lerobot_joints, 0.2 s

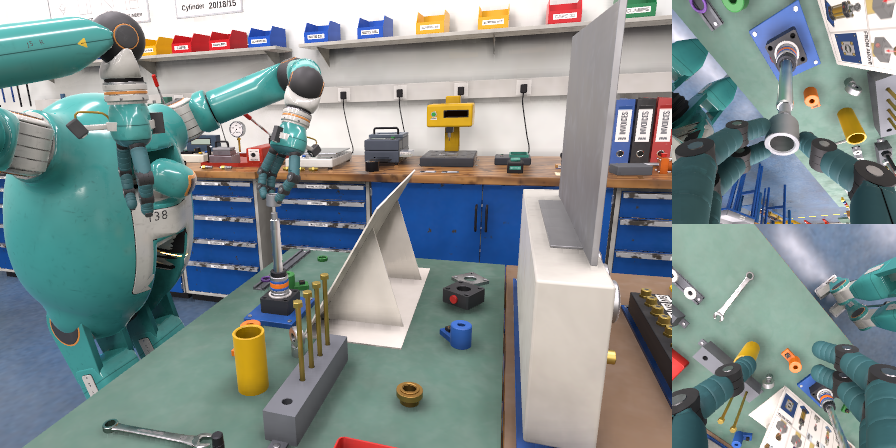R joints 87 89 -51 127 115 -100 -79, 323 -276 308, 0 0 -100, -77 64 0, 48, tips 0 -33 146, 12 33 147, -12 32 146. L joints 110 50 -87 97 -51 69 32, 403 6 263, -21 -35 -91, 86 -50 -1, 21, tips 0 19 145, 12 -20 147, -12 -18 146. Torso joints 484. Base. Camera 843 -850 457, -33 91 -26, 94 33 -4
{"right_j1.pos": 86.8, "right_j2.pos": 89.4, "right_j3.pos": -50.6, "right_j4.pos": 126.5, "right_j5.pos": 114.5, "right_j6.pos": -100.1, "right_j7.pos": -78.8, "right_grip.pos": 38, "right_thumb_x.pos": 0.0, "right_thumb_y.pos": -33.4, "right_thumb_z.pos": 145.5, "right_index_x.pos": 11.5, "right_index_y.pos": 32.6, "right_index_z.pos": 146.8, "right_middle_x.pos": -11.5, "right_middle_y.pos": 31.7, "right_middle_z.pos": 146.4, "left_j1.pos": 110.3, "left_j2.pos": 50.3, "left_j3.pos": -87.1, "left_j4.pos": 96.8, "left_j5.pos": -51.0, "left_j6.pos": 69.5, "left_j7.pos": 32.1, "left_grip.pos": 17, "left_thumb_x.pos": 0.0, "left_thumb_y.pos": 19.5, "left_thumb_z.pos": 144.9, "left_index_x.pos": 11.5, "left_index_y.pos": -19.5, "left_index_z.pos": 146.6, "left_middle_x.pos": -11.5, "left_middle_y.pos": -17.9, "left_middle_z.pos": 146.2, "t1.pos": 483.6, "forward.pos": 0.0, "left.pos": 0.0, "turn_left.pos": 0.0}

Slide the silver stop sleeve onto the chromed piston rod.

{"right_j1.pos": 86.8, "right_j2.pos": 89.4, "right_j3.pos": -50.6, "right_j4.pos": 126.6, "right_j5.pos": 114.5, "right_j6.pos": -100.1, "right_j7.pos": -78.7, "right_grip.pos": 38, "right_thumb_x.pos": 0.0, "right_thumb_y.pos": -33.4, "right_thumb_z.pos": 145.3, "right_index_x.pos": 11.5, "right_index_y.pos": 32.5, "right_index_z.pos": 146.7, "right_middle_x.pos": -11.5, "right_middle_y.pos": 32.3, "right_middle_z.pos": 146.5, "left_j1.pos": 110.1, "left_j2.pos": 49.7, "left_j3.pos": -87.4, "left_j4.pos": 96.3, "left_j5.pos": -51.1, "left_j6.pos": 69.6, "left_j7.pos": 32.1, "left_grip.pos": 5, "left_thumb_x.pos": 0.0, "left_thumb_y.pos": 5.6, "left_thumb_z.pos": 139.9, "left_index_x.pos": 11.5, "left_index_y.pos": -7.5, "left_index_z.pos": 142.6, "left_middle_x.pos": -11.5, "left_middle_y.pos": -8.0, "left_middle_z.pos": 143.2, "t1.pos": 483.5, "forward.pos": -0.1, "left.pos": -0.1, "turn_left.pos": 0.0}
